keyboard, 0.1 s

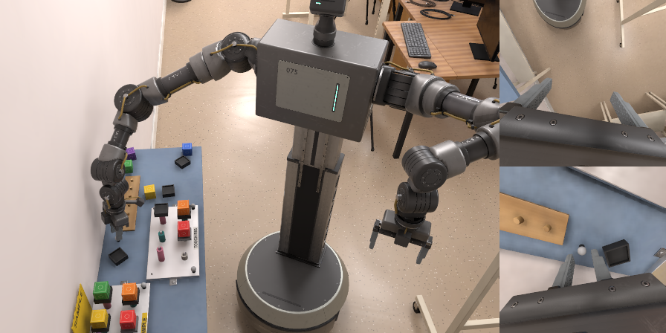R -450 1315 1009, -13 99 -9, 59 0 -81, 32. L 395 988 709, 0 100 0, 93 0 -38, 110. Base. Camera 1359, 1 70 72, 100 -2 0

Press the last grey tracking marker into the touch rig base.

R> f7
